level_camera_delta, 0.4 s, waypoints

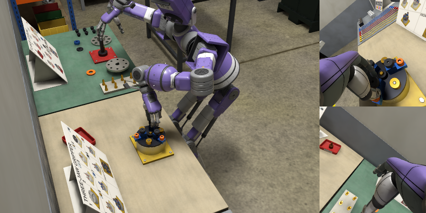R -266 878 1647, 0 100 0, -90 0 -43, 96, tips 15 -12 123, 21 106 124, 4 106 125, -13 107 122. L -63 1090 1213, -1 100 -1, -48 0 88, 31, tips 15 -24 124, 23 -70 125, 6 -69 125, -10 -40 66. Base. Camera 1211, -1 64 77, 100 2 0

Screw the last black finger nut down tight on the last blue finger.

R500500500500500500500 L500500500501502499491t500495500i500505500m500504500r500500500 B500500500
